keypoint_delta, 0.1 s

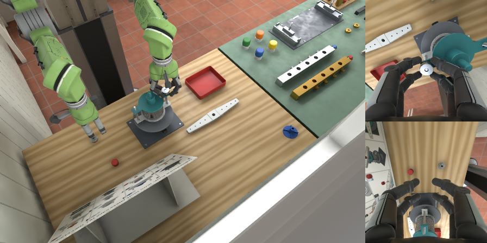R -298 731 421, 1 100 0, -57 0 82, 24, tips 18 -21 147, 18 20 146, -18 21 147, -18 -21 146. L -64 724 573, 0 100 0, -98 0 -20, 17, tips 19 16 147, 18 -17 146, -18 -17 147, -18 16 147. Base. Camera 901, 0 85 52, 100 0 0

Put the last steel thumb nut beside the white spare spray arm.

R500500500503500497497500504t500500500i500500500m500500500r500499500 L501500500502499508494499492t500500500i500500500m500500500r500501500 B500500500
